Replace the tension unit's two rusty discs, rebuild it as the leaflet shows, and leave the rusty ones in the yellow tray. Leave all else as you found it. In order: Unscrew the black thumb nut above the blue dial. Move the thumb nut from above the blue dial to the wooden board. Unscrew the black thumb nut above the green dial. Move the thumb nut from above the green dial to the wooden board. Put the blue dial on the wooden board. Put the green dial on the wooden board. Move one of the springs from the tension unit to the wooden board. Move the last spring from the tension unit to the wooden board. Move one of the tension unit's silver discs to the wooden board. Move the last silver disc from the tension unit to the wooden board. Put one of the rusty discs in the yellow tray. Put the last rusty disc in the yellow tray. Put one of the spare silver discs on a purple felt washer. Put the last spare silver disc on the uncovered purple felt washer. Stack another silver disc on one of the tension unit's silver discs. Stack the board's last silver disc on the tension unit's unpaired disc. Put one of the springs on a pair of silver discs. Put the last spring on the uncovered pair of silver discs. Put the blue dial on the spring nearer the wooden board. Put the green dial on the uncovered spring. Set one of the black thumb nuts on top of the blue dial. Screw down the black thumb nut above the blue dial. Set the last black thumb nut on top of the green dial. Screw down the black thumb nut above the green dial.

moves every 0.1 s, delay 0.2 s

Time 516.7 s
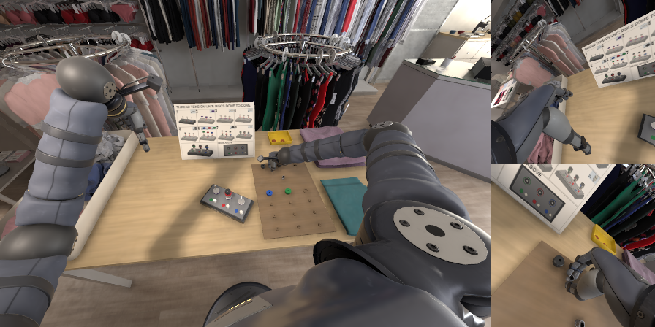C548 R536669388500600500491500600010t515535624i524560625m506560625r490540566l479539559e591571327 L425581343500600500547500412096t515512623i521394624m504394625r487393622l472396602e407585269

Rr500500497l500500498
Rl500501498
Rt501503499r500501498
Ri499498500l500501499
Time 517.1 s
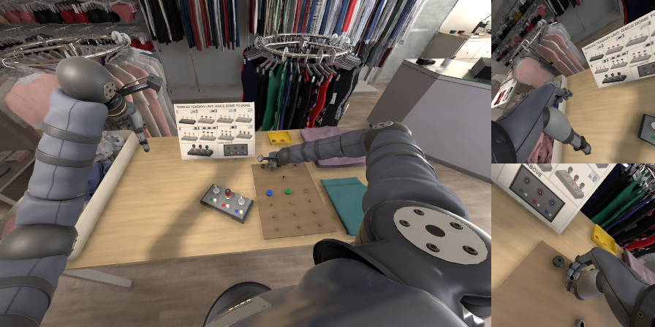C548 R536669388500600500491500600008t515536624i524559625m506559624r490540561l479539555e591571327 L425581343500600500547500412096t515512623i521394624m504394625r487393622l472396602e407585269

Rr500501499
R500499500r500501499l500500499
R500497500
R500495500
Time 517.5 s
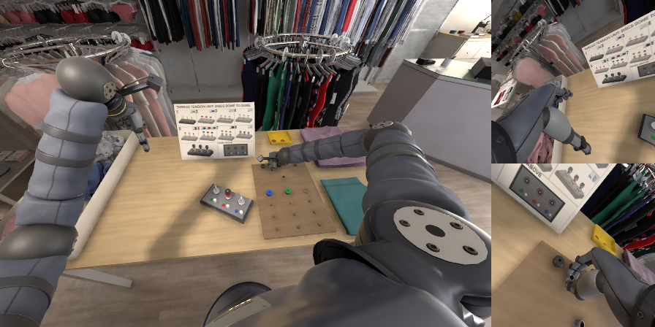C548 R536669388500600500491500600008t515536623i523559625m506559624r490541560l479541554e591571327 L425581343500600500547500412096t515512623i521394624m504394625r487393622l472396602e407585269

R500494499
R500494499
R500494500
R500495500
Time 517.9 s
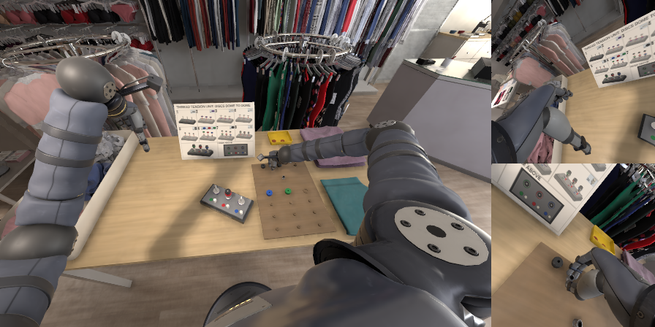C548 R536667388500600500491500600008t515536623i523559625m506559624r490541559l478540553e591570326 L425581343500600500547500412096t515512623i521394624m504394625r487393622l472396602e407585269

hold
hold
Ri500497499
hold
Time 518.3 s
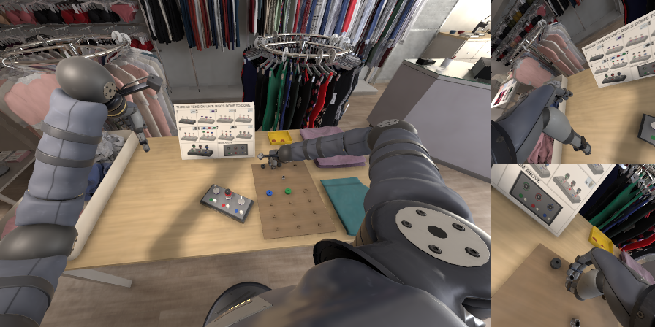C548 R536665388500600500491500600008t515536623i523559625m506559624r490541559l478540553e592569326 L425581343500600500547500412096t515512623i521394624m504394625r487393622l472396602e407585269

hold
hold
Rt500501500i499499500
Rr500500501l500500501
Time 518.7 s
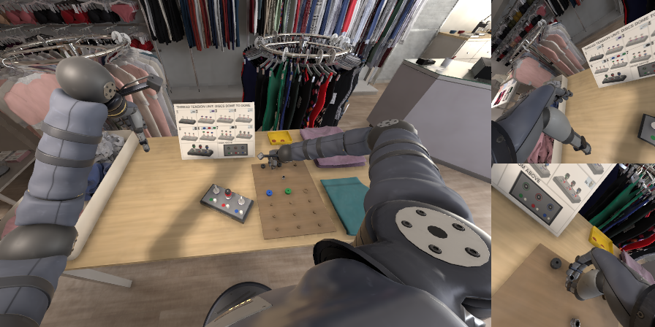C548 R536665388500600500491500600007t515536623i524559625m506559624r490541559l478540553e592569326 L425581343500600500547500412096t515512623i521394624m504394625r487393622l472396602e407585269

hold
R500499500t501503499i500498499
R500497500
R500493501
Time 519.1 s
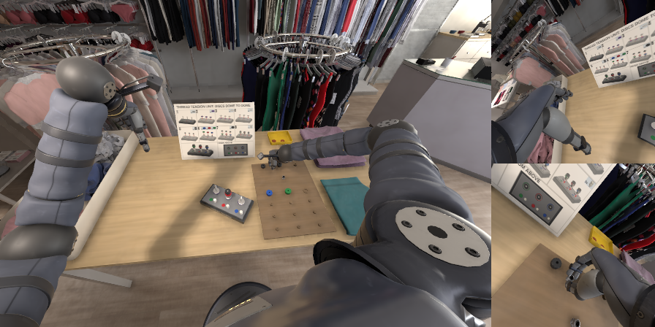C548 R536665388500600500491500600008t515535624i523559625m506558624r490541560l478540554e592569326 L425581343500600500547500412096t515512623i521394624m504394625r487393622l472396602e407585269

R500489501
R498486498
R496483492
R492482486
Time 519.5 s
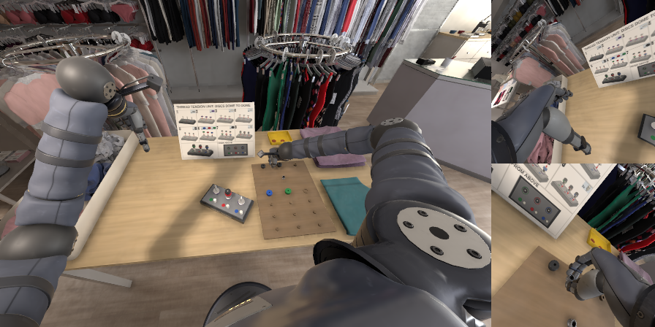C548 R536662388500600501491499600008t515536624i524559625m506558624r490541560l478540554e593568326 L425581343500600500547500412096t515512623i521394624m504394625r487393622l472396602e407585269

R486486479e503493499
R481488474
R478489470499500500500
R477488467
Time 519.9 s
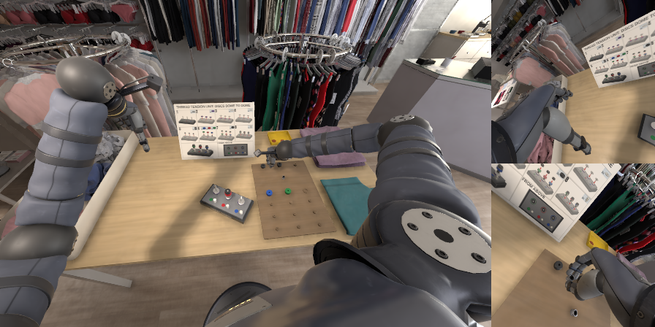C548 R531655381500600501491499600008t515536624i524559625m506558624r490541560l478540554e595565325 L425581343500600500547500412096t515512623i521394624m504394625r487393622l472396602e407585269

R478487465m500499500
R478487466t501504499i499497499
R476489466r500500499e488499508
R475491467500499500500l501500499e484499510
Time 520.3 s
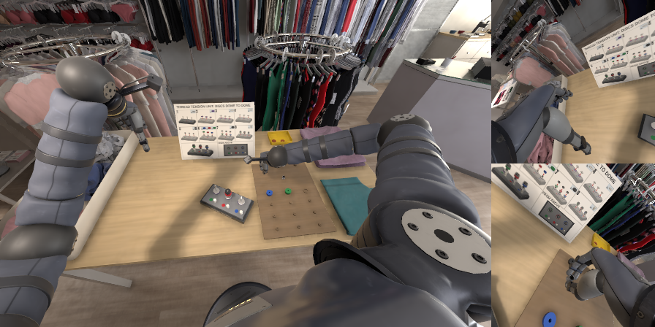C548 R522649366500600500491500600008t515536624i524559625m506558624r490541560l478540554e595565325 L425581343500600500547500412096t515512623i521394624m504394625r487393622l472396602e407585269

R475492468500497499500
R475494468499495500500t500502500i500498500
R477497469499494500500l500500501
R480498471500494500500r500500501
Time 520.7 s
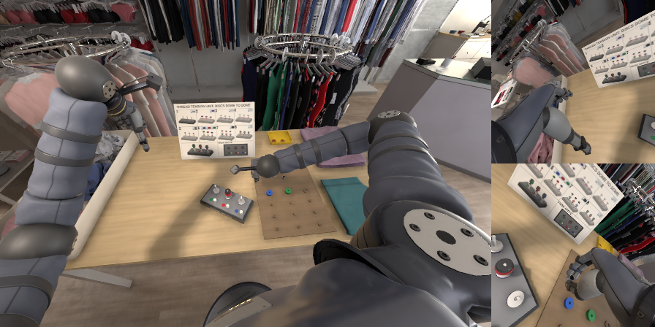C548 R511645352500600500488500599007t515536624i523559625m506558625r490541559l479540554e590565328 L425580343500600500547500412096t515512623i521394624m504394625r487393622l472396602e407585269

R482497476500494500500t501503499
R484497481499495500500e485500507
R487500484499496500500
R489502488500497500500
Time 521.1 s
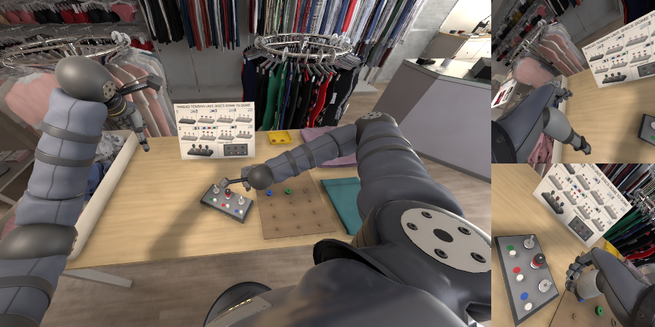C548 R502643340500600500479500598007t515536624i524559625m506558625r490541560l479540554e583567332 L425580343500600500547500412096t515512623i521394624m504394625r487393622l472396602e407585269

R492505492
R494507495
R497508498
R499506499
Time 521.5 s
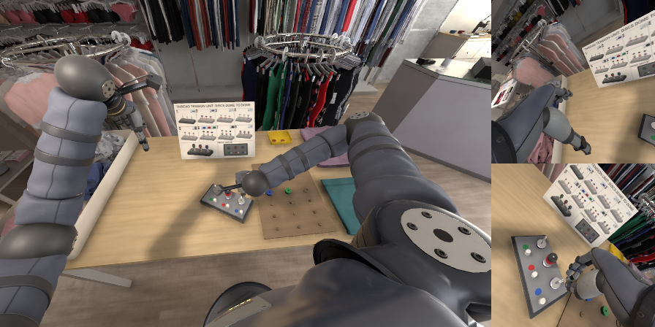C548 R498645335500600500476500597007t515536624i524559625m506558625r490541560l479540555e577568334 L425580343500600500547500412096t515512623i521394624m504394625r487393622l472396602e407584269

R500504500
R500503500
R500502500
hold
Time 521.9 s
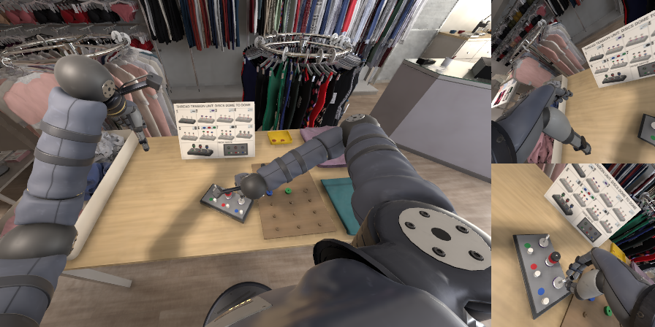C548 R497647335500600500476500597007t515536624i524559625m506558625r490541560l479540555e576570334 L425580343500600500547500412096t515512623i521394624m504394625r487393622l472396602e407584269

hold
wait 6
R500500500501500501500
R500501499501500502500
R500501499501500502500
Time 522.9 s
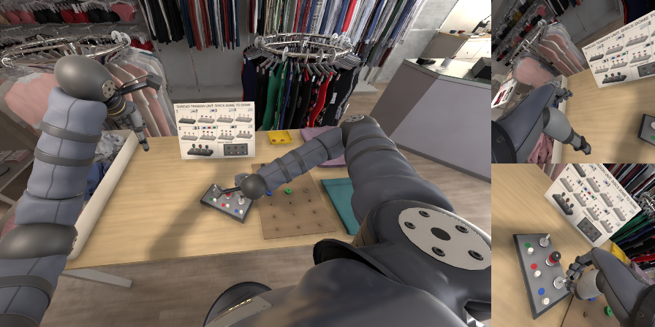C548 R497648335500600500476500597007t515536624i524559625m506558625r490541560l479540555e575570334 L425580343500600500547500412096t515512623i521394624m504394625r487393622l472396602e407584269

R500501500
R500501500501500501500
R500500500502500502500
R500500499
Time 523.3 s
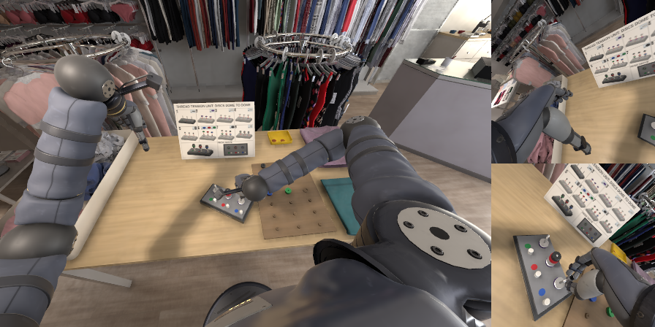C548 R497648335497600502476498597007t515536624i524559625m506558625r490541560l479540555e576571334 L425580343500600500547500412096t515512623i521394624m504394625r487393622l472396602e407584269

R500501499501500501500
hold
R500500500500500501500
hold
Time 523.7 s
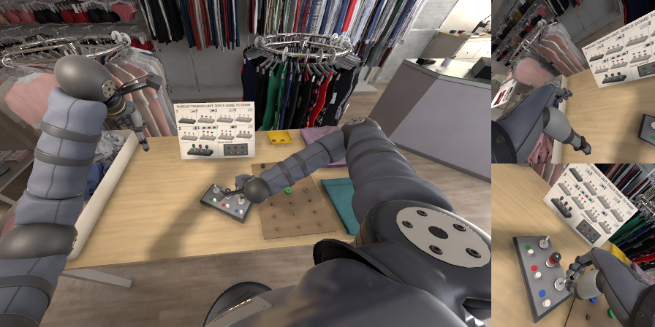C548 R497648335495600504476495597007t515536624i524559625m506558625r490541560l479540555e577572333 L425580343500600500547500412096t515512623i521394624m504394625r487393622l472396602e407584269

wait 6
R500500499
R501500499
hold
hold
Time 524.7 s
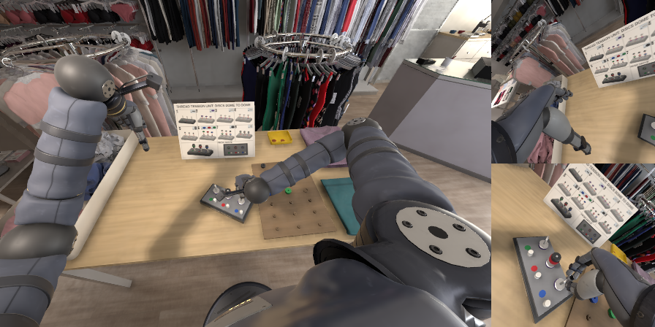C548 R497648335495600504476495597007t515536624i524559625m506558625r490541560l479540555e577572333 L425580343500600500547500412096t515512623i521394624m504394625r487393622l472396602e407584269

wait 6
R500501500
R500503500
R500504500
R499503500
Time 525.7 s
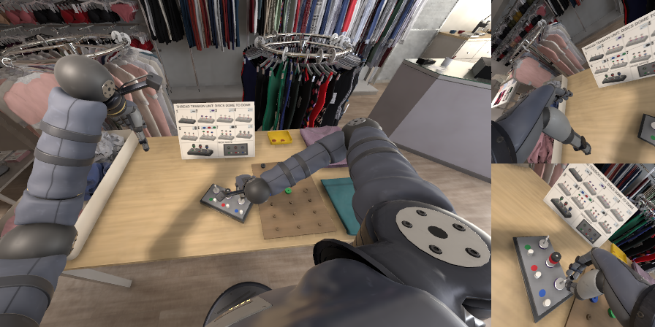C548 R497649335495600504476495597007t515536624i524559625m506558625r490541560l479540555e578572333 L425580343500600500547500412096t515512623i521394624m504394625r487393622l472396602e407584269

R499503500
R500503499
hold
hold
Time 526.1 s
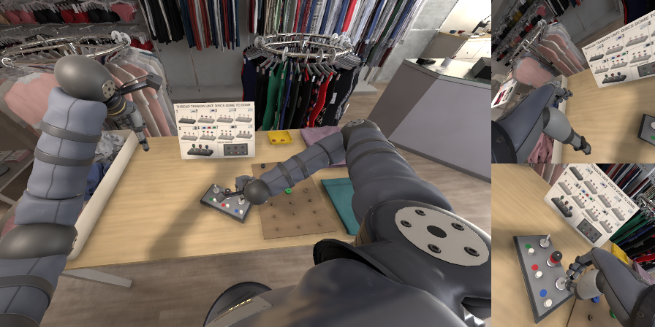C548 R497650335495600504476495597007t515536624i524559625m506558625r490541560l479540555e577573333 L425580343500600500547500412096t515512623i521394624m504394625r487393622l472396602e407584269

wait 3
R500500500
hold
hold
R500502500
R500504499
R500506499e497500501
R500508500
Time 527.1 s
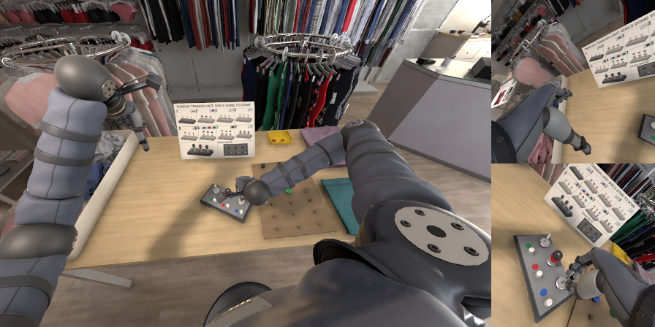C548 R497651335495600504476495597007t515536624i524559625m506558625r490541560l479540555e577574333 L425580343500600500547500412096t515512623i521394624m504394625r487393622l472396602e407584269

R500507501
R501507501
R501507501
R500507500
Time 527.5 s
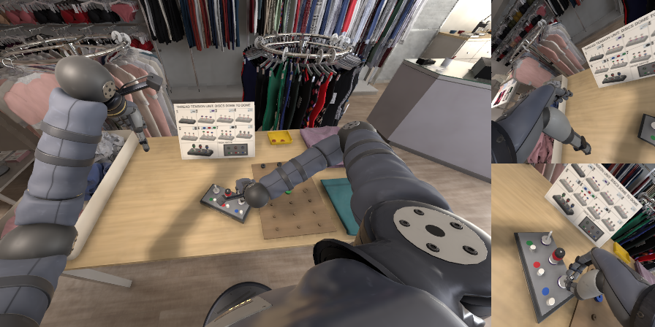C548 R497654335495600503476495597007t515536624i524559625m506558625r490541560l479540555e576575333 L425580343500600500547500412096t515512623i521394624m504394625r487393622l472396602e407585269

R500505500
R500504500
R500503500
R500503500
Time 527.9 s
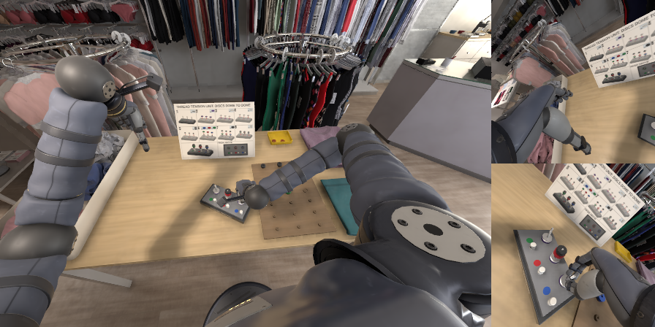C548 R497657335495600504476495597007t515536624i524559625m506558625r490541560l479540555e576576333 L425580343500600500547500412096t515512623i521394624m504394625r487393622l472396602e407585269

hold
hold
hold
hold
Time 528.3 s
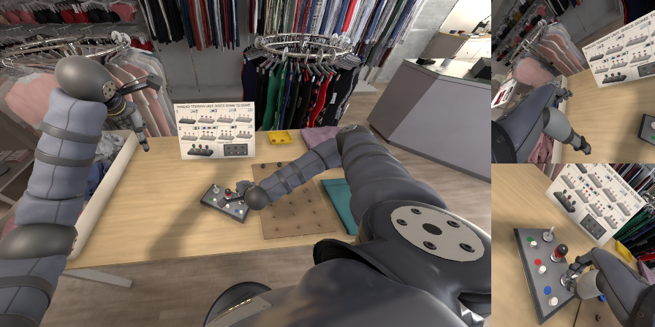C548 R497658335495600504476495597007t515536624i524559625m506558625r490541560l479540555e575577332 L425580343500600500547500412096t515512623i521394624m504394625r487393622l472396602e407585269

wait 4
Rt500501500
Rt500501500i500499500m500499500
Rt500499500i500502500m500502500
Rt500498500i500503500m500503500
hold
Ri500502500
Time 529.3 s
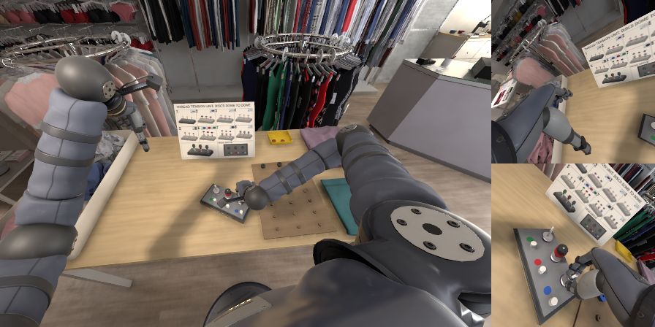C548 R497658335495600504476495597009t515535624i524559625m506559625r490541560l479540555e575577332 L425580343500600500547500412096t515512623i521394624m504394625r487393622l472396602e407585269

Rt500495500i500504500m500504500r500500502l500500502
Rl500498503
Rt500496500
Rr500500502l500499502
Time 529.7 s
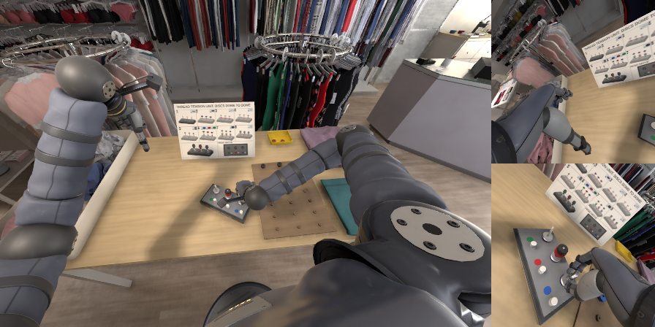C548 R497658335495600504476495597017t515531624i524564625m506563625r490541561l478540556e575577332 L425580343500600500547500412096t515512623i521394624m504394625r487393622l472396602e407585269

hold
Rr500500502l501500502
Rr500500502
hold
Rr500499501l500501500
R500499500
R500496499
R500493499
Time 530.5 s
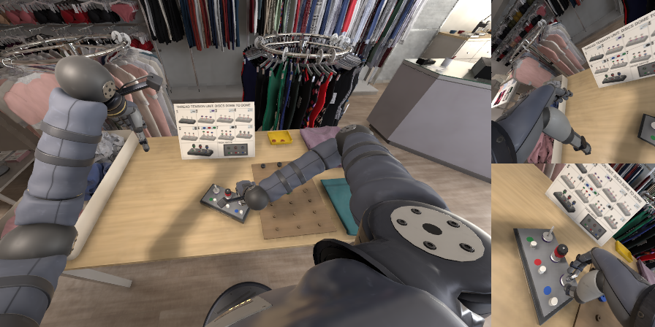C548 R497658335495600504476495597021t515529624i524565625m506565625r490541565l479539559e575577332 L425580343500600500547500412096t515512623i521394624m504394625r487393622l472396602e407585269

R499489500
R499483501
R500478501e504487502
R505479503e508485500
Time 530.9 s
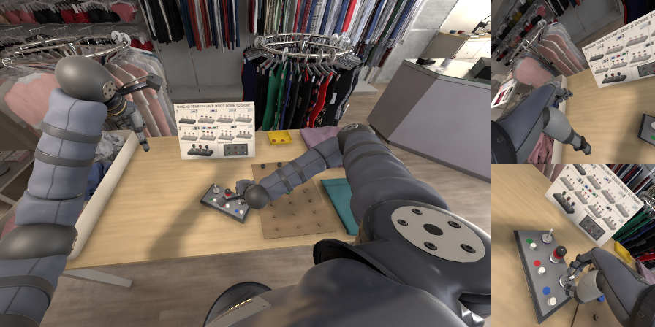C548 R497655335495600504476495597021t515529624i524565625m506565625r490540566l479539559e576576333 L425580343500600500547500412096t515512623i521394624m504394625r487393622l472396602e407585269

R512484507e516486496
R519490512
R527497517
R533502522
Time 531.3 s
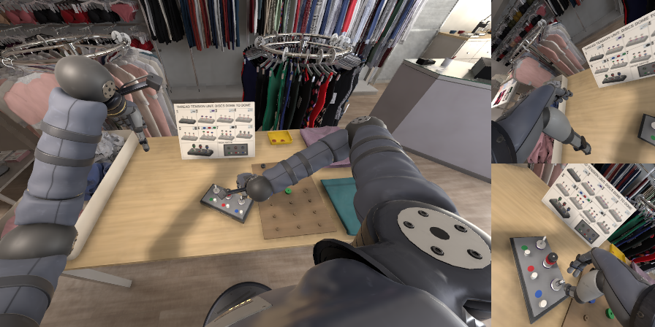C548 R499647337495600504476495597021t515529624i524565625m506565625r490540566l479539559e581570332 L425580344500600500547500412096t515512623i521394624m504394625r487393622l472396602e407585269

R538503525
R540503526e535488477
R540504526500500499500e528488479
R538507527t500499500i500501500m500501500
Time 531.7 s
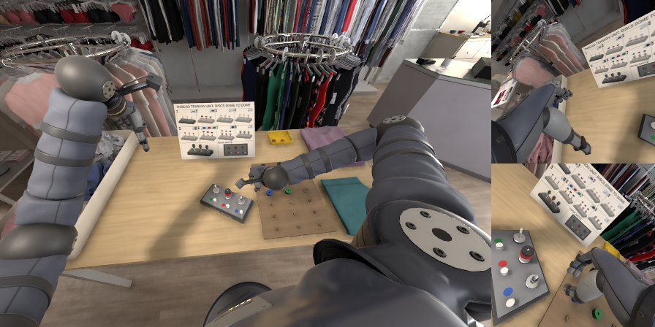C548 R513647346495600503476495597021t515529624i524565625m506565625r490540566l479539559e596566324 L425580343500600500547500412096t515512623i521394624m504394625r487393622l472396602e407585269

R537511528499500498500
R536512528498500498500
R534511527499500498500
R531510525499500498500t500499500
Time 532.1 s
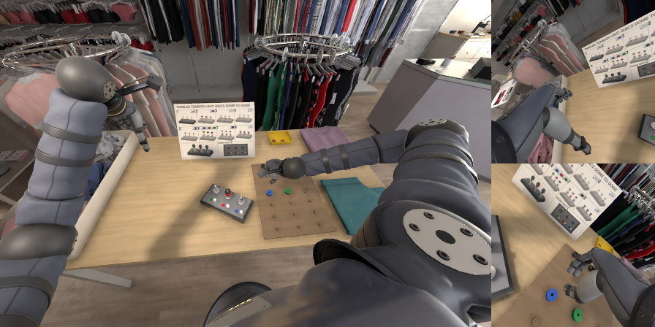C548 R530650358497600503476497597022t515528624i524566625m506565625r490540566l479539559e606562316 L425580344500600500547500412096t515512623i521394624m504394625r487393622l472396602e407585269

R526507521
R521506516500501499500
R516508511
R511510508500500499500
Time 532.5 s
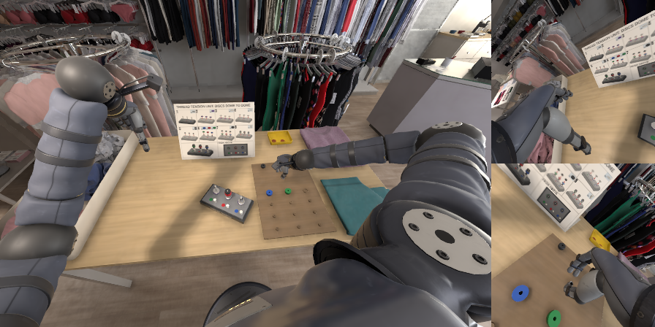C548 R544655369499600500475499597023t515527624i524566625m506566625r490540566l479539559e610562312 L425580343500600500547500412096t515512623i521394624m504394625r487393622l472396602e407585269

R506512505
R503512502
R501512500500500500500e494501506
R499511499
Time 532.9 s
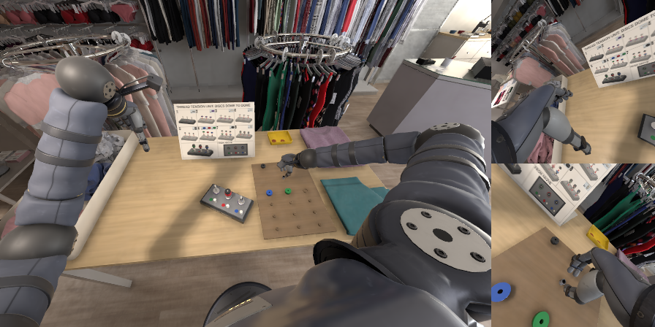C548 R550659373500600500476500597024t515527624i524566625m506566625r490540566l479539559e609563313 L425580343500600500547500412096t515512623i521394624m504394625r487393622l472396602e407585269

R499508500
R500505500
hold
hold
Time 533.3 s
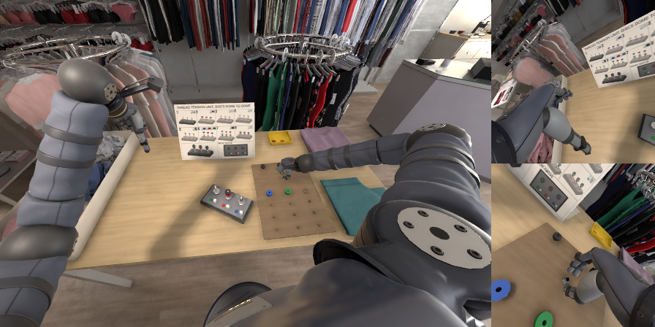C548 R550665373500600500476500597024t515527624i524566625m506566625r490540566l479539559e607564315 L425581343500600500547500412096t515512623i521394624m504394625r487393622l472396602e407585268

hold
hold
R500500500
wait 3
R500502500
R500504500m500501500
R500505500t500501500m500500501
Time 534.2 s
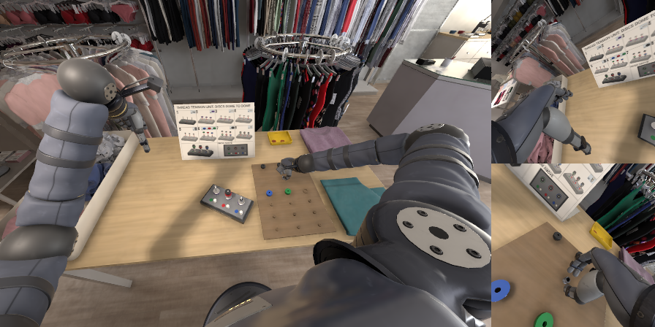C548 R550665373500600500476500597024t515527624i524566625m506566625r490540566l479539559e607565315 L425581343500600500547500412096t515512623i521394624m504394625r487393622l472396602e407585269

R500505500t501500500m500501500
R500505500t501504499i500497499m500498499r500500499l500500499
R500505500t500501500i500499500m500499500r500500501l500500501
R500504500l500500501
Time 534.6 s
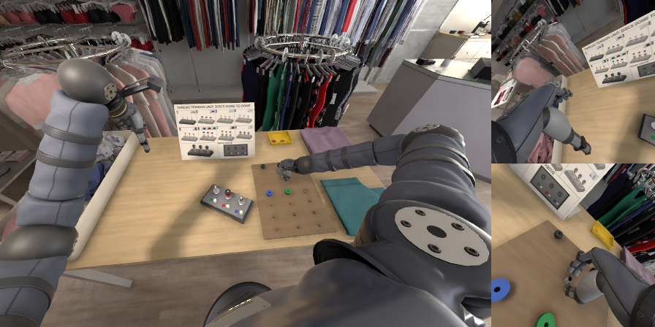C548 R550668373500600500476500597023t515528624i524566625m506566625r490540566l479539559e606566316 L425581343500600500547500412096t515512623i521394624m504394625r487393622l472396602e407585268

R500503500
R500502500i500501500
hold
hold
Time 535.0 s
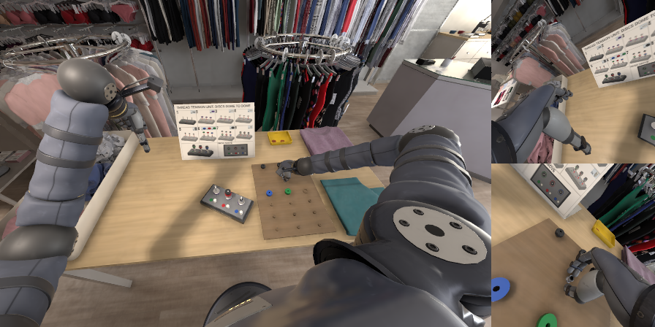C548 R550669373500600500476500597022t515529624i524565625m506565625r490540566l479539560e605567316 L425581343500600500547500412096t515512623i521394624m504394625r487393622l472396602e407585268

Rt500503500i500496500m500497500
Ri500498500m500498500r500500499l500500499
Ri500497500m500497500
Rt500502500
Rt500504499i500498499m500498499r500500498l500500498
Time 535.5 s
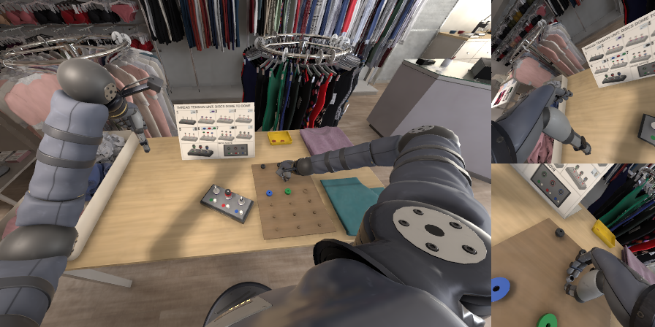C548 R550670373500600500476500597016t515531624i524563625m506562625r490540566l479539559e605567316 L425581343500600500547500412096t515512623i521394624m504394625r487393622l472396602e407585268

Rt500503500i500495500m500496500r500500501l500500501
Rt500503500
Rt500498500i500501500m500501500
Rt500504499i499499499m500498499r500500499l500500499
Rt500505499m500497499r500500497l501500497
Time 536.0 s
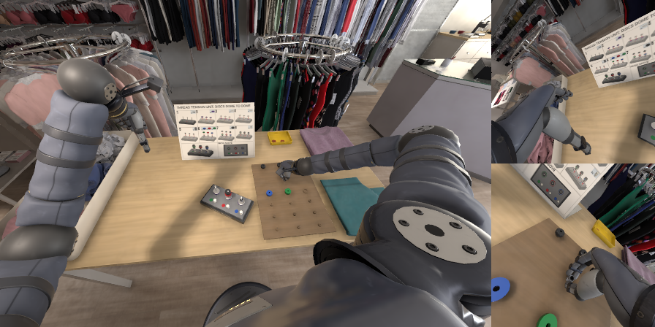C548 R550670373500600500476500597009t515535624i524558625m506559625r490540566l478539560e605567317 L425581343500600500547500412096t515512623i521394624m504394625r487393622l472396602e407585268

hold
Ri500498500r500500497l501500497
Rr500500497
Rl500500498
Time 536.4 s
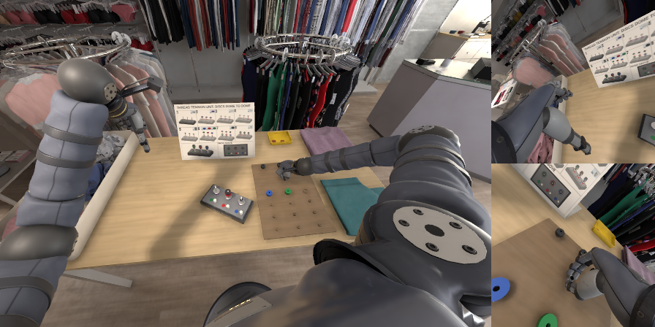C548 R550670373500600500476500597007t515536624i523559625m506558625r491540564l479539557e605567317 L425581343500600500547500412096t515512623i521394624m504394625r487393622l472396602e407585269

Rt500504499r499501498l500501498
hold
hold
R500498500i500498499r500501499
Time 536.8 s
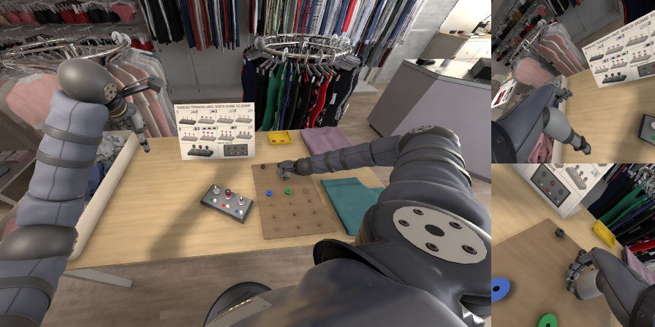C548 R550669373500600500476500597007t515536624i523558625m506558625r490541560l479540554e605567317 L425581343500600500547500412096t515512623i521394624m504394625r487393622l472396602e407585269

R500496500
R500493500
R499492500
R499493500
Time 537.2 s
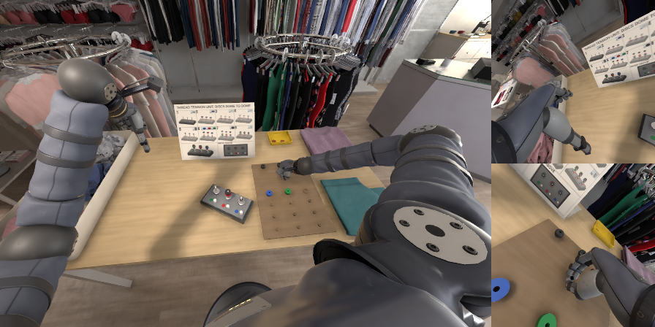C548 R550668373500600500476500597007t515536624i524558625m506558625r490541560l479540554e605566316 L425581343500600500547500412096t515512623i521394624m504394625r487393622l472396602e407585268

R500495499
hold
R500499500
hold
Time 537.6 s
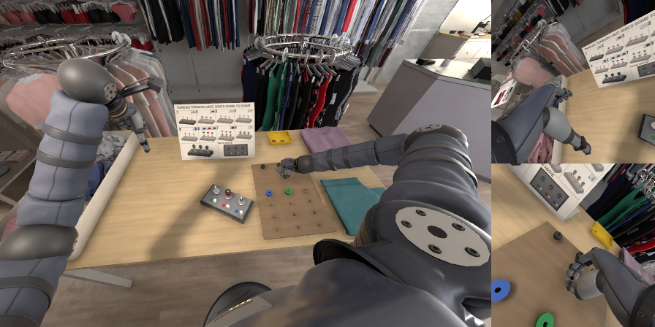C548 R550666373500600500476500597007t515536624i524558625m506558625r490541560l479540554e607565315 L425581343500600500547500412096t515512623i521394624m504394625r487393622l472396602e407585269

R500499500
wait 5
R500498500
R500495500
R500490500
R499486500
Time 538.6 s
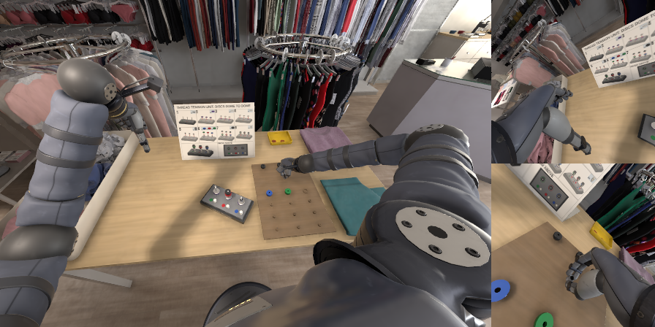C548 R550665373500600500476500597007t515536624i524558625m506558625r490541560l479540554e607565315 L425581343500600500547500412096t515512623i521394624m504394625r487393622l472396602e407585268

R494484498
R487484497
R478487494
R470490493
